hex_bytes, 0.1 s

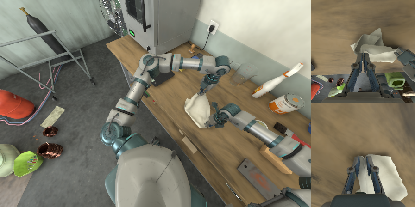R 347 672 189, -1 100 0, -100 -1 -3, 18. L 287 551 359, 0 100 0, 53 0 -85, 3. Base. Camera 1589, 0 89 46, 100 0 0

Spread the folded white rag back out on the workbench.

7FA7FE801800800800E8C800800800800800800F1B800800800
